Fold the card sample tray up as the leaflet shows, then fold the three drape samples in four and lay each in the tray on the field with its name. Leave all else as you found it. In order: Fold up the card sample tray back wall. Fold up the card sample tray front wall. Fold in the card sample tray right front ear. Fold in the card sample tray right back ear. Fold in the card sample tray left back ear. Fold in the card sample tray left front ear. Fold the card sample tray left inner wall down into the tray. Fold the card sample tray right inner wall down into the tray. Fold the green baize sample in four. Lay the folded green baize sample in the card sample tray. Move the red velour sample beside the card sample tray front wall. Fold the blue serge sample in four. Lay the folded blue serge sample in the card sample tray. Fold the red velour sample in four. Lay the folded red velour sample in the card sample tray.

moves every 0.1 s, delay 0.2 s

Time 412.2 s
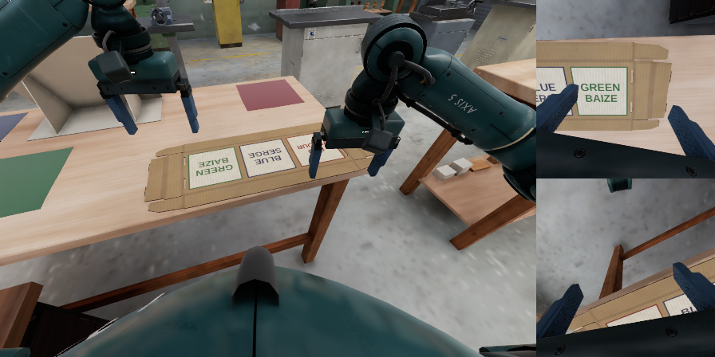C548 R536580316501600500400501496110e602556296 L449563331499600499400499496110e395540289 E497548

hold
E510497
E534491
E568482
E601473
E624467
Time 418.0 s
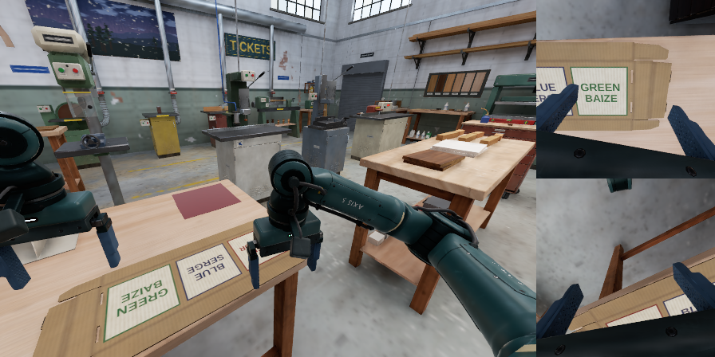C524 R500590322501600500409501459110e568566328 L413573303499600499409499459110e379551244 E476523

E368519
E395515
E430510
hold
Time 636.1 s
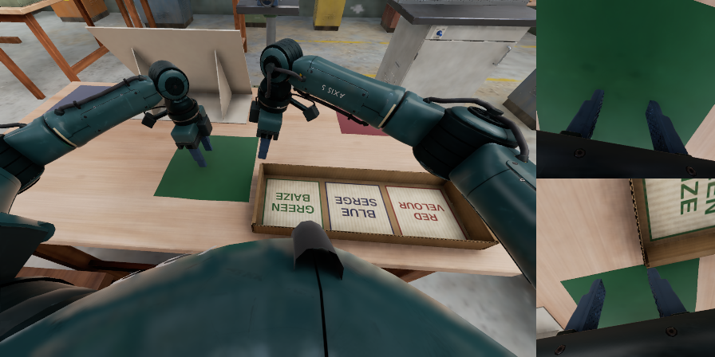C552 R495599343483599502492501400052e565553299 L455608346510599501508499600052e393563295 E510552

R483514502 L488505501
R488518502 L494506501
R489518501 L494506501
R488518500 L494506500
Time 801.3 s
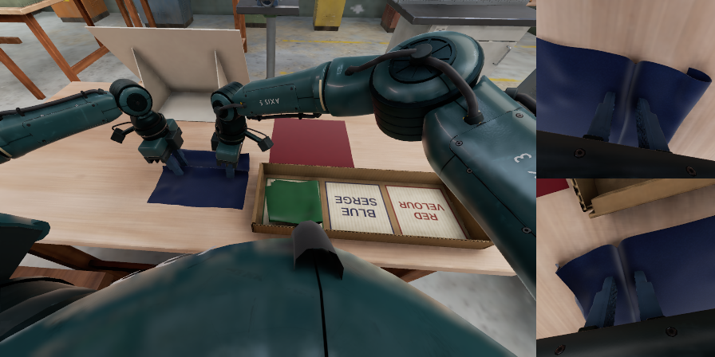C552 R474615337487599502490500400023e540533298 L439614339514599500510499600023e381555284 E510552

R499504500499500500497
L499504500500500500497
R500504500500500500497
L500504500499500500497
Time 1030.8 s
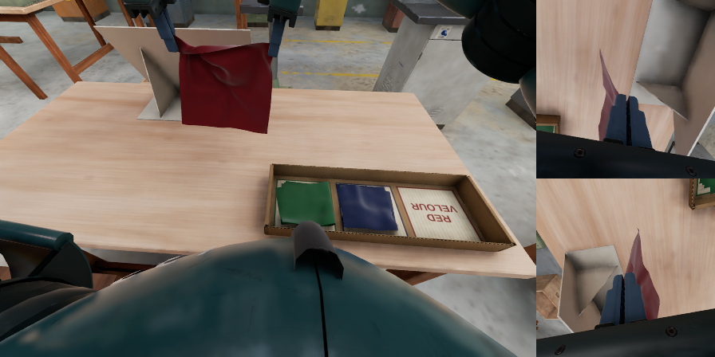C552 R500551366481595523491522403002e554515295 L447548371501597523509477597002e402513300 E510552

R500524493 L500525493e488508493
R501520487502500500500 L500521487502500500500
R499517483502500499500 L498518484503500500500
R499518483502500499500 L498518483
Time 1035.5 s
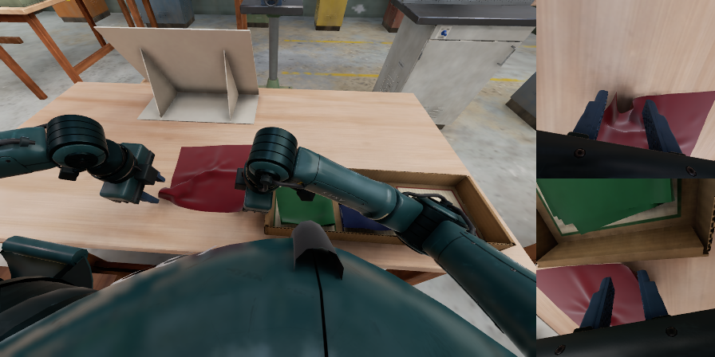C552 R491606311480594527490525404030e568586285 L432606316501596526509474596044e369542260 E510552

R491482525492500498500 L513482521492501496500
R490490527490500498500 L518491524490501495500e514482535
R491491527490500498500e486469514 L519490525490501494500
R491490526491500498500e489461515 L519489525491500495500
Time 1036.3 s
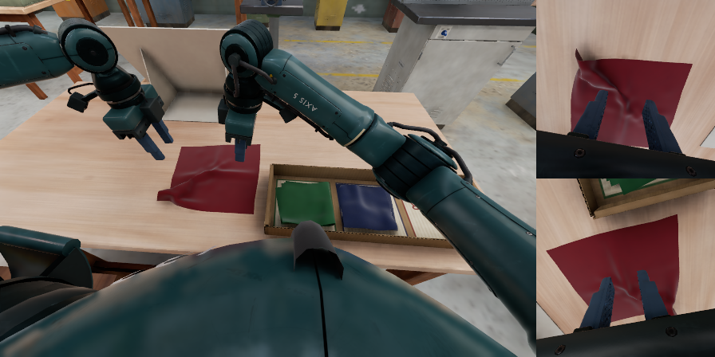C552 R484588329486599503491502400030e554561297 L440588333512599502509497600044e379531281 E510552

hold
hold
hold
L499500500
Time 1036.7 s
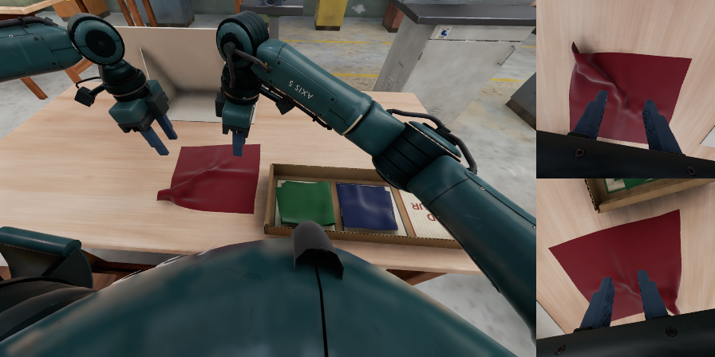C552 R483587331486599502490500400030e553559298 L441587335513599500509499600044e380530283 E510552

hold
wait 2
L493509485500500502486
L486518471500500505500
L482521463500500506500
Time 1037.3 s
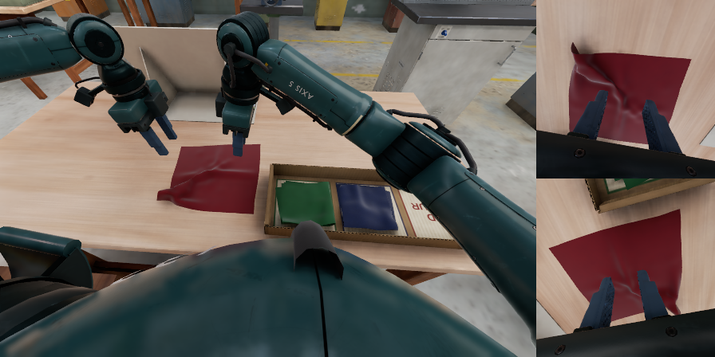C552 R483587331486599502490501400030e553559298 L441587335513599500509498600044e380531283 E510552

L482519463500501506500
L483519463500501506500
L484519465500500506500
L490512478500500504500
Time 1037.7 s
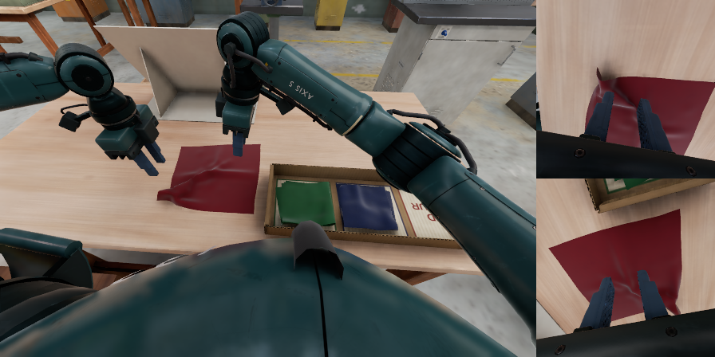C552 R483587331486599502490501400030e553559298 L435595321505600501510499600030e374536273 E510552

L497505491
hold
hold
hold
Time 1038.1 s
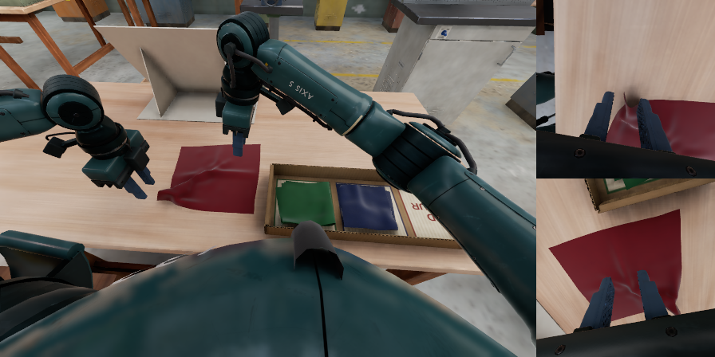C552 R483587331486599502490501400030e553559298 L431600312500600501510499600030e371539265 E510552

hold
L498503501500500493486
L496507501499500487500
R500500500 L495508500499499483500
L497508500498500483500
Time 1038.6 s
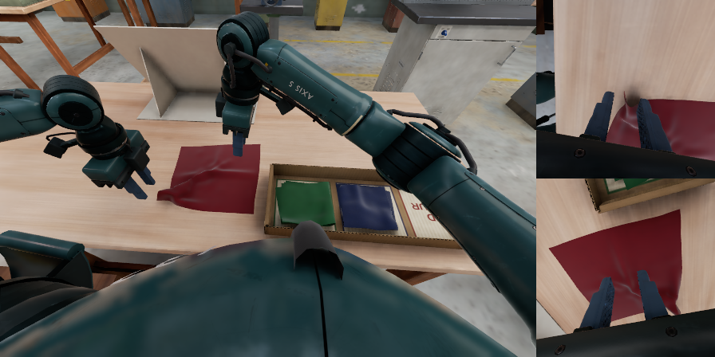C552 R483587331486599502490501400030e553559298 L430600312503600501510499599026e370540264 E510552

L497507500498500483500
L496506500499500484500
L496506499499500483500
L496506500498500483500
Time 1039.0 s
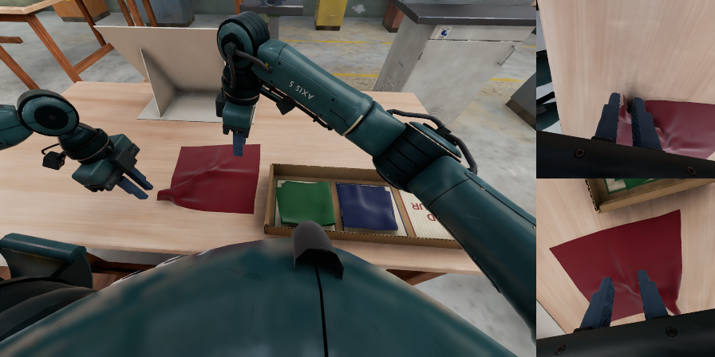C552 R483587331486599502490501400030e553559298 L429604312527596498510499600016e368543254 E510552

L495506501498499483500e500507488
L496506501499499485500
L503505500500500490500
R500500500 L509505498
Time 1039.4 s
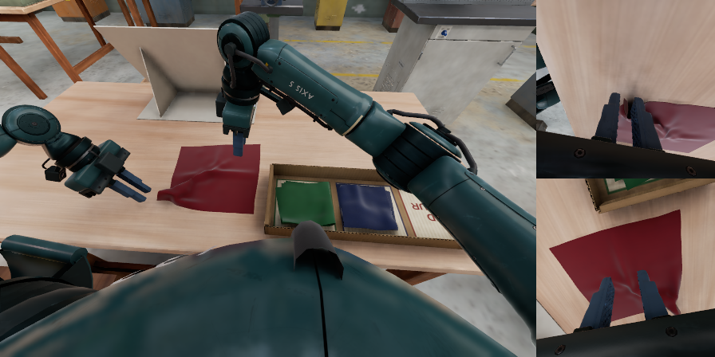C552 R483588331486599502490501400030e553559298 L427606312549587496509499600016e368546247 E510552

L513504499
L513504499
L513504498
L512504498
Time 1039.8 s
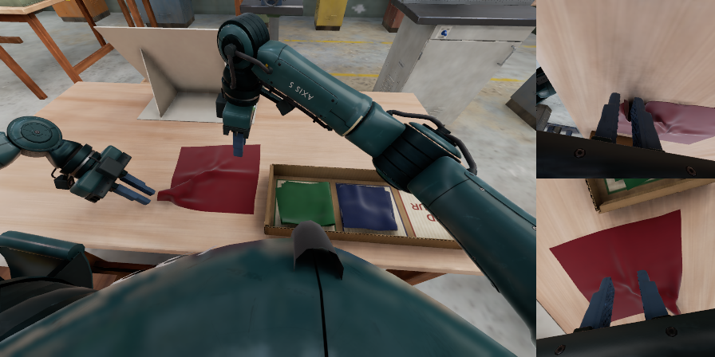C552 R483588331486599502490501400030e553559298 L429608312557582496509498600016e368546248 E510552

L508502499
hold
hold
hold
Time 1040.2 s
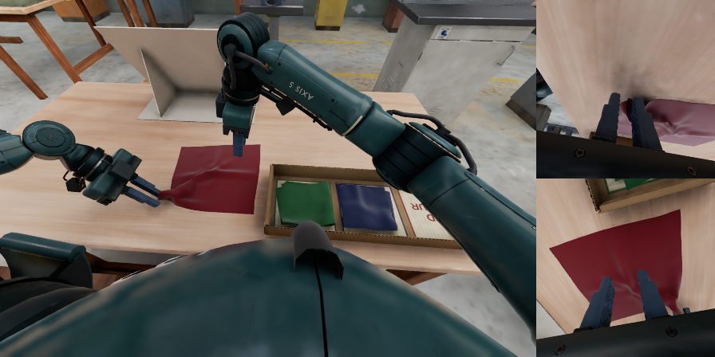C552 R483588331486599502490501400030e553559298 L434610311556582496509499600016e368546250 E510552

L500500500500500500495
hold
L500500500500500500497
hold
L500500500500500500497
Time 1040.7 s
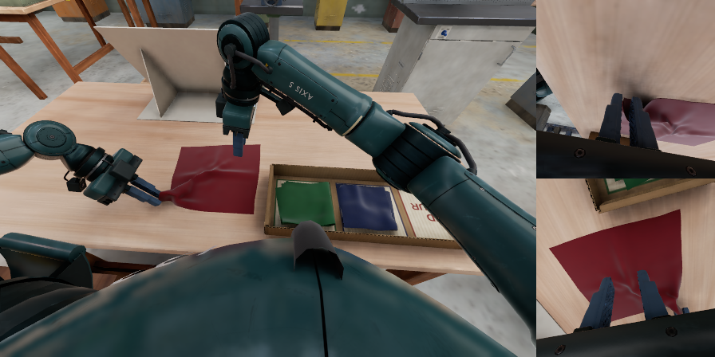C552 R483588331486599502490501400030e553559298 L434610311556582496509499600011e368545250 E510552

hold
hold
hold
hold
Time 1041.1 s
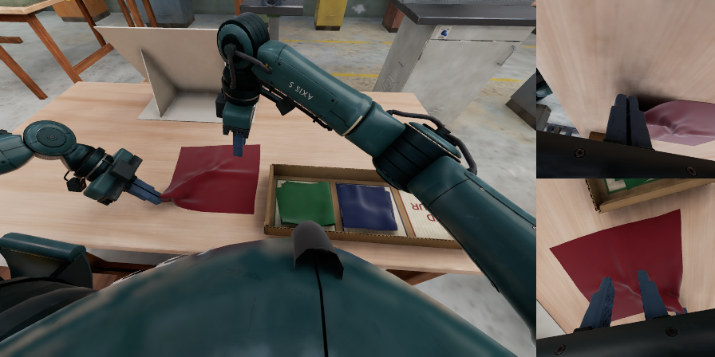C552 R483588331486599502490501400030e553559298 L434610311556582496509499600002e368545250 E510552

L500500500500500500505
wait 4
L500501497494500501500
L499501494489500503500
L500501493486500503500
L500501493485500503500
L500500493485501503500
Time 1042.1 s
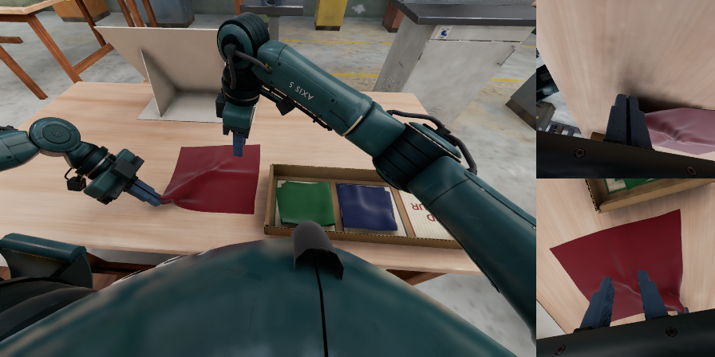C552 R483588331486599502490501400030e553559298 L434610310554583488509509599002e368545253 E510552

L499500493486501503500
L499500492486500503500
L499500492486500503500
L500500493486501503500
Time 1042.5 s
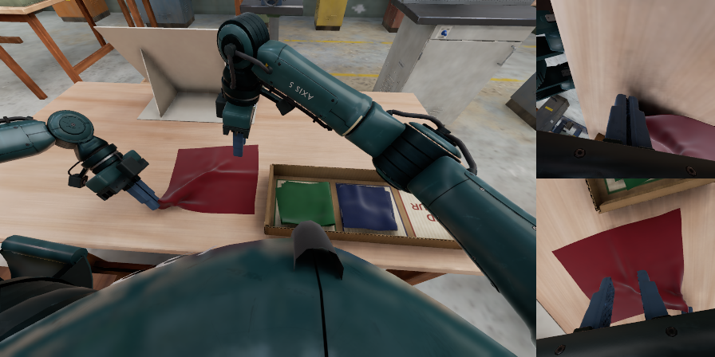C552 R483588331486599502490501400030e553559298 L434610307551581470509530595002e370542261 E510552

L500500494487501503500
L500500495491500502500
hold
hold
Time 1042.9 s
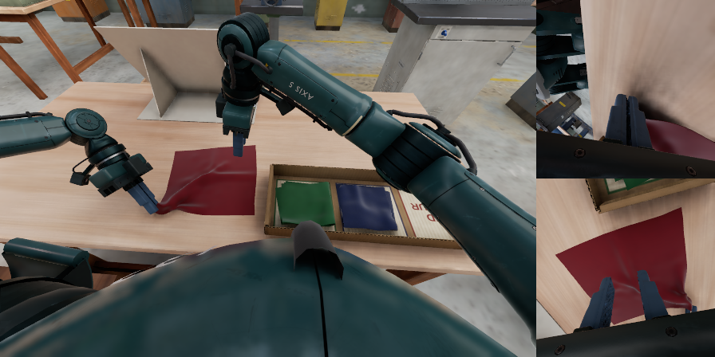C552 R483588331486599502490501400030e553559298 L434610304548576455507548588002e372541268 E510552

hold
L500500501500500500514
hold
hold
hold
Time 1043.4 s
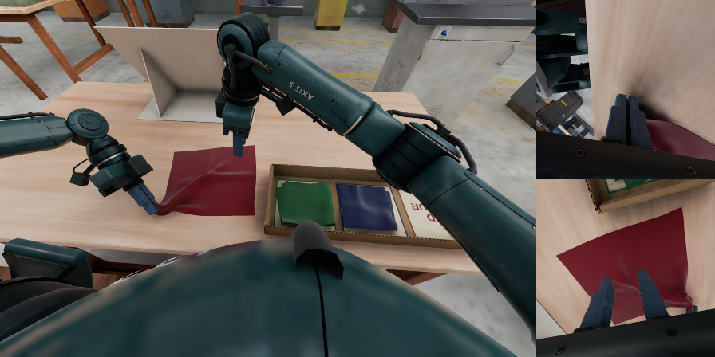C552 R483588331486599502490501400030e553559298 L434610304548575454507549587002e372541269 E510552

hold
hold
L488494501
L478489502501501501500
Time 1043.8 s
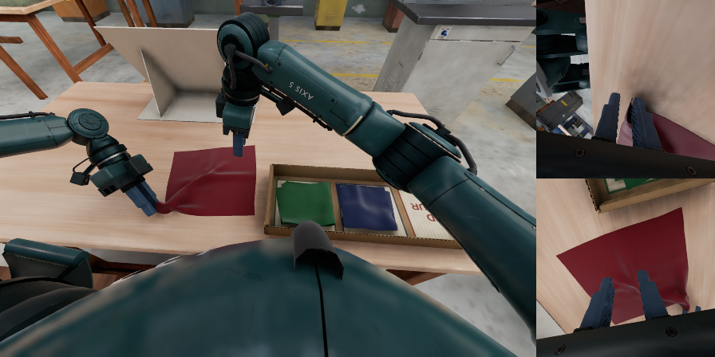C552 R483588331486599502490501400030e553559298 L434610304548575454507549587016e372541269 E510552

L483490503506501504500
L495493502510503508500
L502493502512504511500
L502493502512503512500
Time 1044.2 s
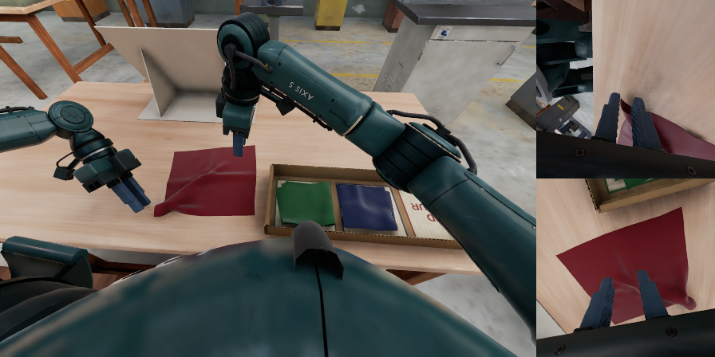C552 R483588331486599502490501400030e553559298 L428607305544579458506544589016e371541265 E510552

L502493502513503511500
L502494502513503511500
L502493503513504511500
L501492503512504511500
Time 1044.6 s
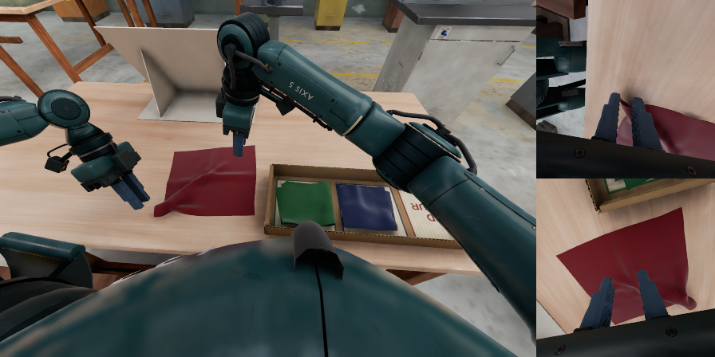C552 R483588331486599502490501400030e553559298 L429604305528592472505528596016e370541261 E510552

L501491503513503511500
L502492503513503511500
L503492503512503511500
L502492502511503510500
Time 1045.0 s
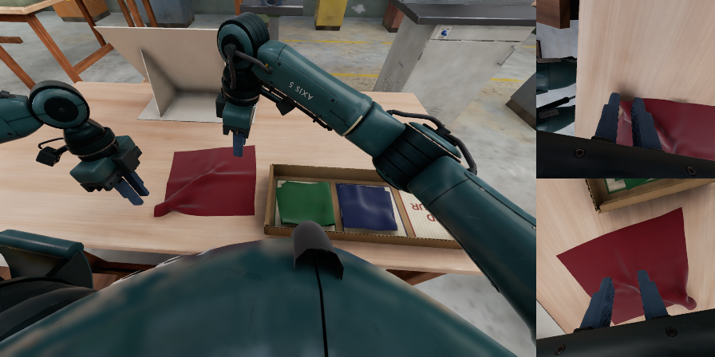C552 R483588331486599502490501400030e553559298 L430601306511599489506510599016e369541260 E510552

L501494501508502506500
hold
hold
hold
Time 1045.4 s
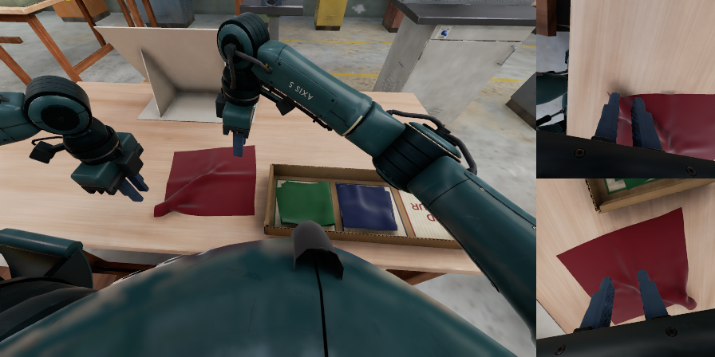C552 R483588331486599502490501400030e553559298 L430598307500600502509498600016e370541261 E510552

hold
hold
L501501500
hold
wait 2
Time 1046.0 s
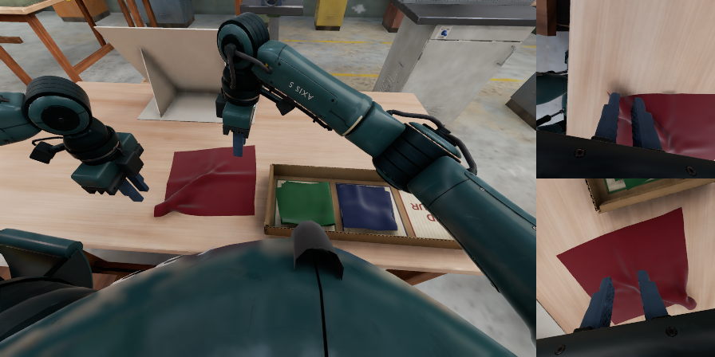C552 R483588331486599502490501400030e553559298 L431598307500600502509498600016e370541261 E510552

R494505495501494501500e501498501 L506505497499501501500
R489511489502488501500e504499500 L513511495
R488514486503486501500e501502500 L516515494
R487515486502486501500 L514515494
R487515486502486501500 L509512497
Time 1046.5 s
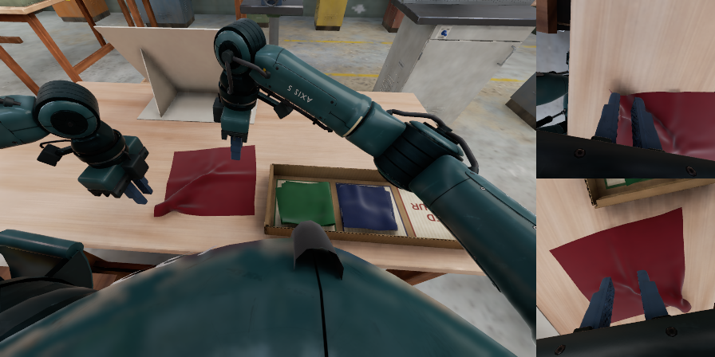C552 R481590329485599502498502400030e554558298 L433600306499600501510499599016e371540264 E510552

R486514485502486502500 L504510500
R486514485503486502500 L501508502
R486514486503486502500 L500508502
R487514486502486501500 L500508502
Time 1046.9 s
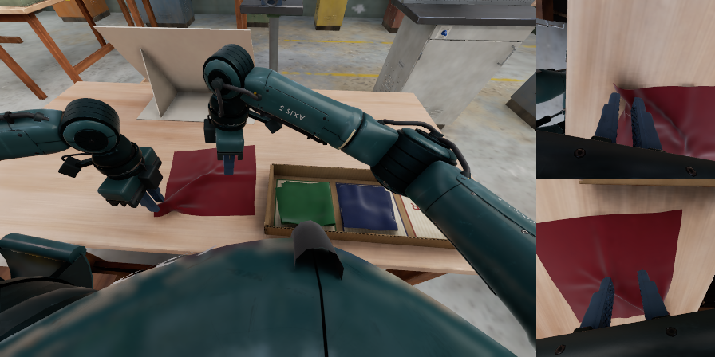C552 R476596323483599502518505402030e553561297 L437606305499600501510499599016e372539269 E510552

R488515486502486501500 L500508502
R487515486503486501500 L500509503
R487516487503487502500 L501509503
R491519492501491501500 L501509502
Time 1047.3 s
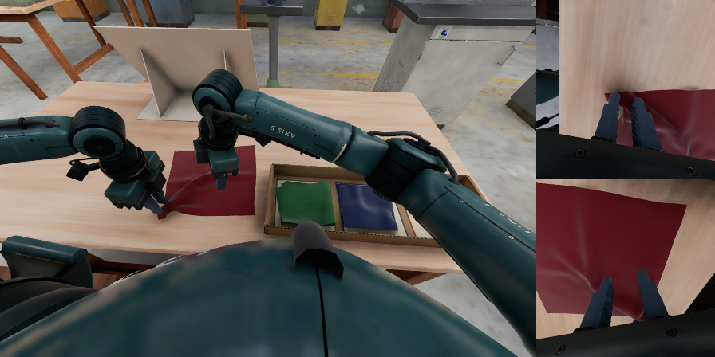C552 R471602317481598502538509408030e551565296 L437609306499600501510499599016e373539270 E510552

R497520498 L501508501
R500514500 L500506501
hold
R500500500 L500500500
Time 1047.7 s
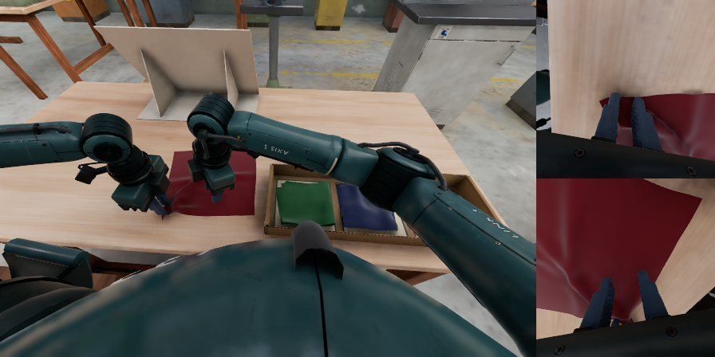C552 R467610314479598502550512414030e549568295 L438613307499600501510499599016e373540272 E510552

hold
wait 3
L500499501
hold
hold
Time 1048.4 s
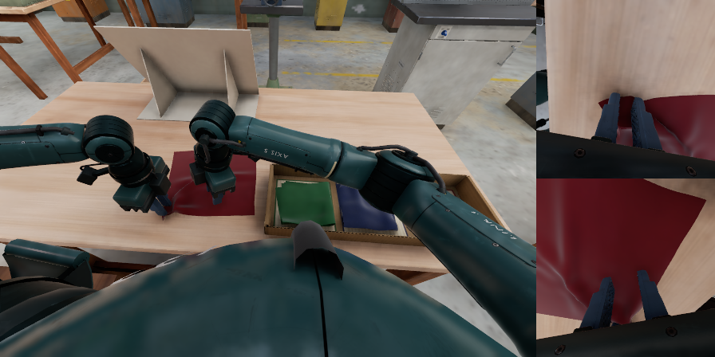C552 R467611314479598502549512414030e550569294 L438613307499600501510499599016e373540272 E510552

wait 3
L500501500
L500502500
L500503500
hold
L500502500
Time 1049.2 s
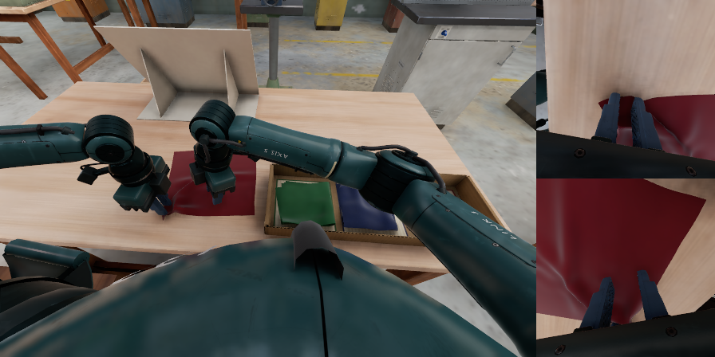C552 R467611314479598502549512414030e550569294 L438613307499600501510499599016e373540272 E510552

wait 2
R500503501
R500506501
R501508501
R501507500
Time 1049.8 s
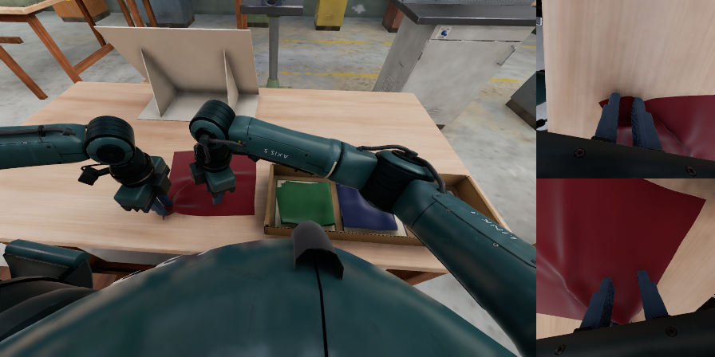C552 R467611314479598502549512414030e549569294 L438614307499600501510499599016e373540272 E510552

R501505500
hold
hold
hold
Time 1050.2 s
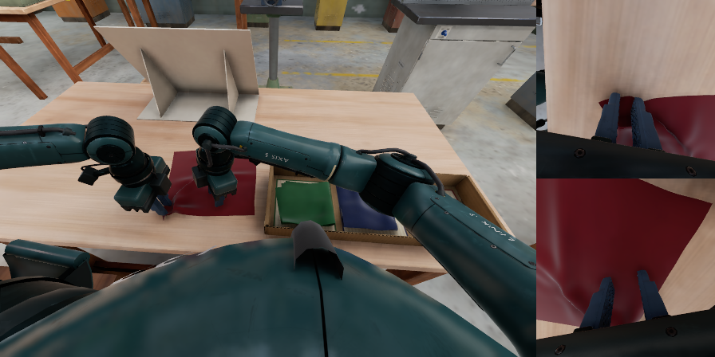C552 R467614314479598502549512414030e550570294 L438614307499600501510499599016e373540272 E510552

R499501500
R499502500
R499503500
R499504500
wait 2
R500504500501501500500
hold
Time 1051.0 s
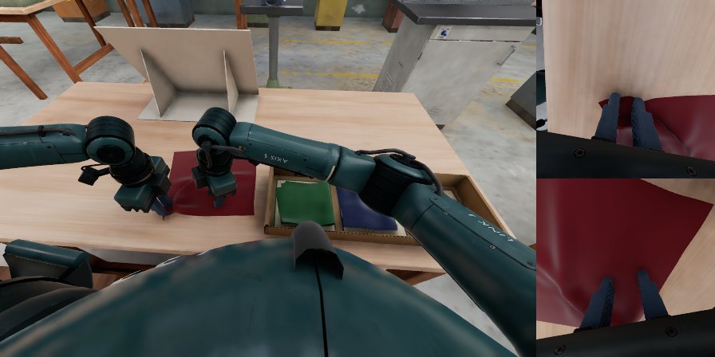C552 R467614314479598502549512414030e549570294 L438614307499600501510499599016e373540272 E510552

hold
hold
L498502500
L496502499
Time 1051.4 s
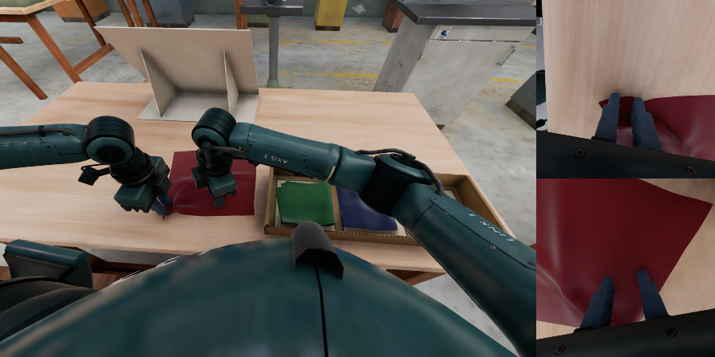C552 R467614314479598503549513414029e550570294 L438614307499600501510499599016e373540272 E510552

L494502499
L494502500
L494502500
L494501500
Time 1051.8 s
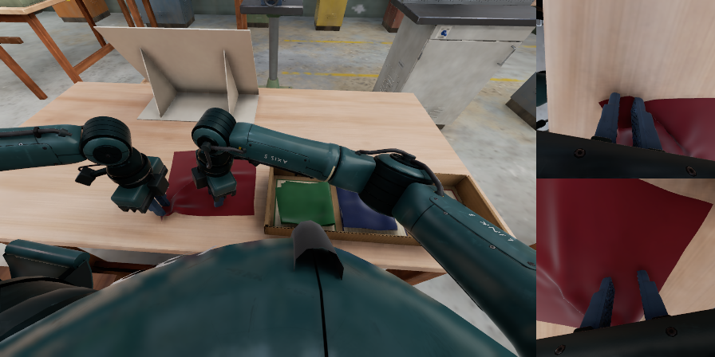C552 R467614314479598503549513414029e550570294 L436614307499600501510499599016e373540271 E510552

L493502500
L493502500
L494501500
L494502500
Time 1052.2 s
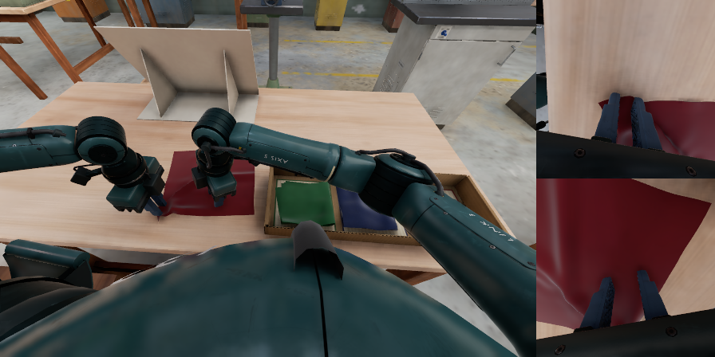C552 R467614314479598503549513414029e550570294 L434614307499600501510499599016e372541268 E510552

L494502500
L494501499
hold
L498502500
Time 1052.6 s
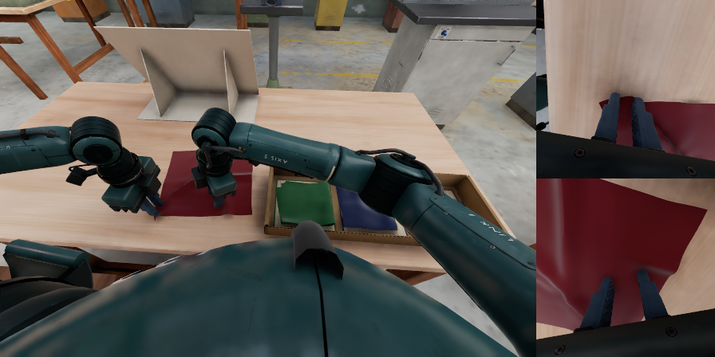C552 R467614314479598503549513414029e550570294 L432614307499600501510499599016e371541266 E510552

hold
hold
L499502500499499501512
hold
hold
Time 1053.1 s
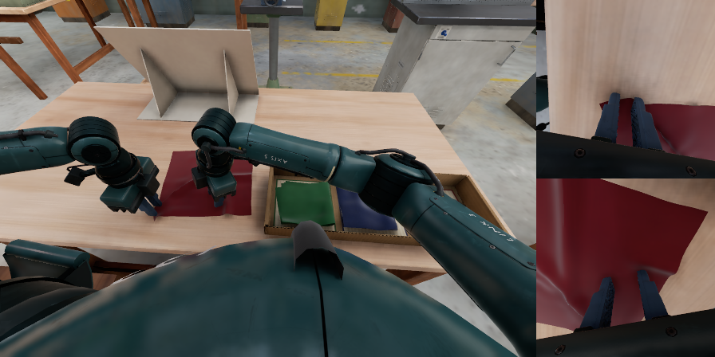C552 R467614314479598503549513414029e550570294 L431614307499600501510499599017e371541265 E510552

L499502501500500500500
hold
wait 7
R500491501 L499490500
R500480502499501500500 L500479502
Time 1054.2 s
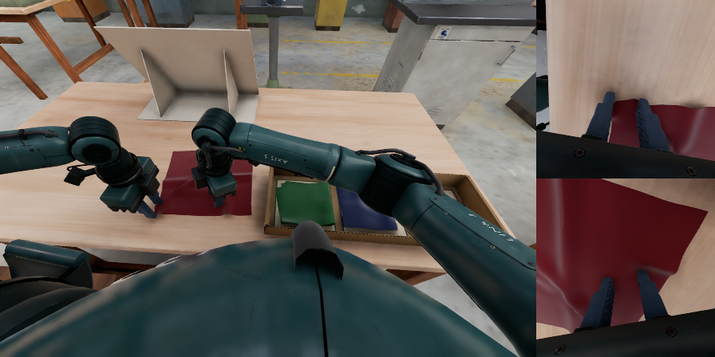C552 R467614314479598503549513414029e550570294 L431614307499600501510499600028e371541266 E510552

R504475510498506500500 L505475511500498498500
R511479519497511498500 L510478521500495496500
R514482524497514498500 L512480528500494495500
R514482524497515498500 L512481529500494495500
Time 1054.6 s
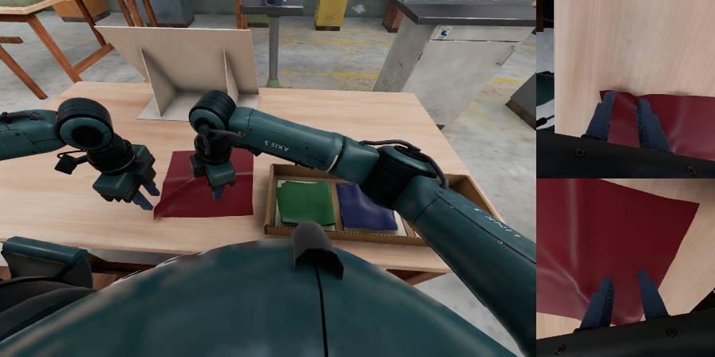C552 R468607317480598502544511411030e549567295 L432606310501600501508499600028e371541265 E510552

R515483523496515498500 L512481528500494495500
R516484522496515497500 L512482527500494495500
R515484522496515497500 L512481527500494495500
R513485520497514498500 L511482526501494495500
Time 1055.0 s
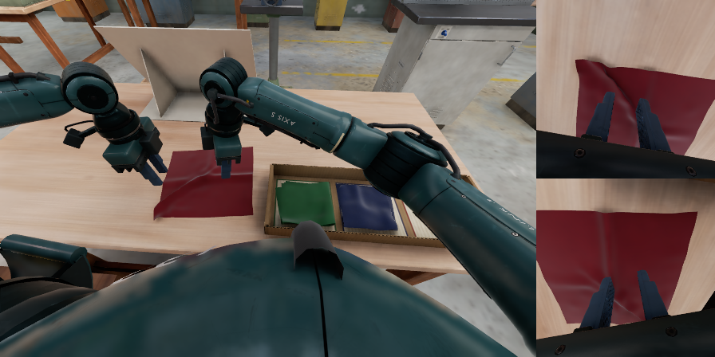C552 R474599326483599500524504403030e550562297 L437598321508600501499499600028e374537273 E510552

R508490513498509499500 L507488517501496497500
L503496506e502495503
hold
hold
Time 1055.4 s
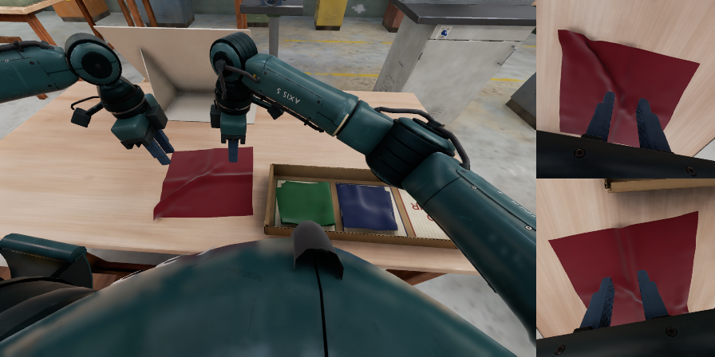C552 R479594333486599499508500400030e550557298 L441592330513599502492499600028e377535279 E510552

L502510498499497500522
L504520496499494501500
L505525494500492502500
L505524493500492502500
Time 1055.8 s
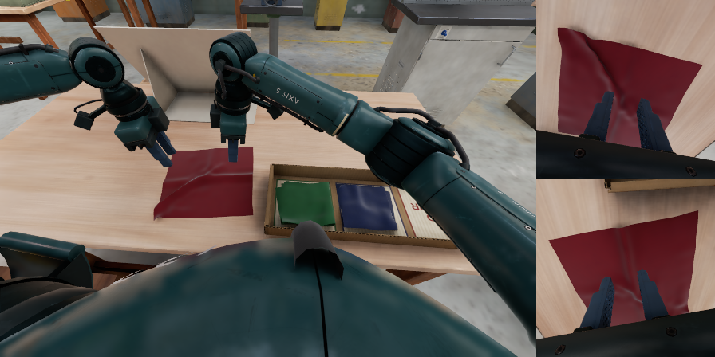C552 R479594333486599499508500400030e549557298 L442594329512599502489499599035e377534279 E510552

L506524494500492501500
L506523495499493501500
L504519497499495501500
L502515498
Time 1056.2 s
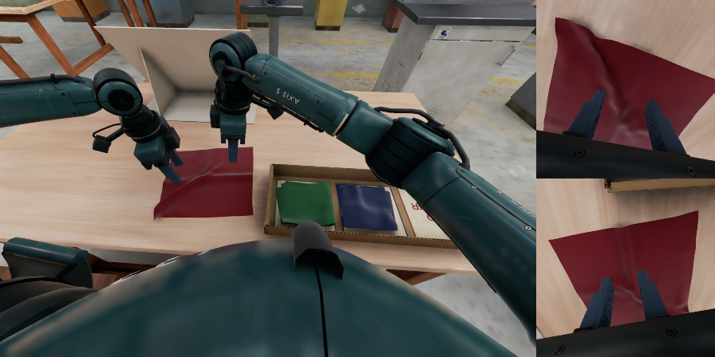C552 R479594333486599499508500400030e549557298 L444605327510599503478499597050e378536281 E510552

L501514499
L501513500
L500509500
L500503500
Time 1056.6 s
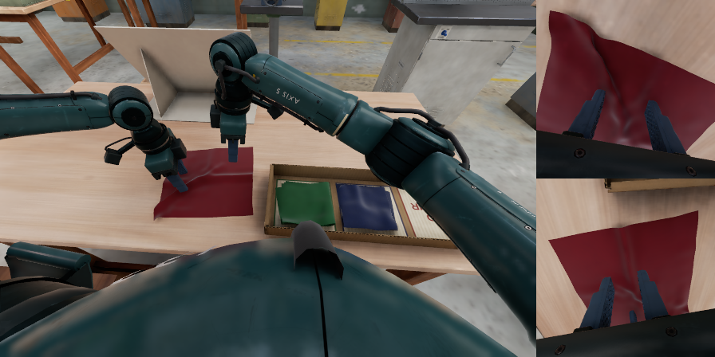C552 R479594333486599499508500400030e549557298 L445611326509600503475500597050e379538283 E510552

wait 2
L500500500
L500502500
L500503500
L501503500
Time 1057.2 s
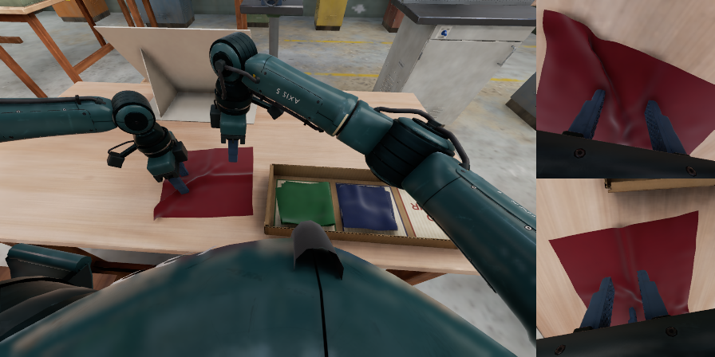C552 R479594333486599499508500400030e549557298 L445613326509600503475500597050e380539283 E510552

L501502500
L500503500
L500503500
hold
